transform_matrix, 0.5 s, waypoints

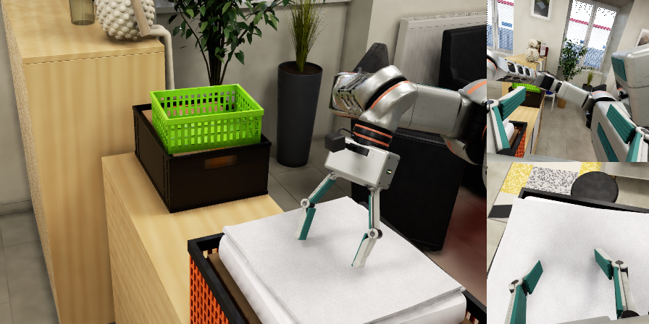R 688 6 1095, 42 20 -89, 44 -90 0, 101. L 348 72 1329, -8 -99 -7, -100 8 0, 144. Camera 1159 653 1662, -38 -80 -47, -91 41 4
right matrix: 0.796 0.439 0.417 0.688 0.390 -0.899 0.201 0.006 0.463 0.002 -0.887 1.095; gripper: 0.101
left matrix: -0.010 -0.997 -0.076 0.348 -0.070 0.076 -0.995 0.072 0.998 -0.005 -0.070 1.329; gripper: 0.144

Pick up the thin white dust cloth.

right matrix: 0.799 0.434 0.416 0.688 0.384 -0.901 0.201 0.006 0.462 -0.001 -0.887 1.084; gripper: 0.091
left matrix: -0.010 -0.997 -0.075 0.348 -0.070 0.076 -0.995 0.072 0.997 -0.005 -0.071 1.329
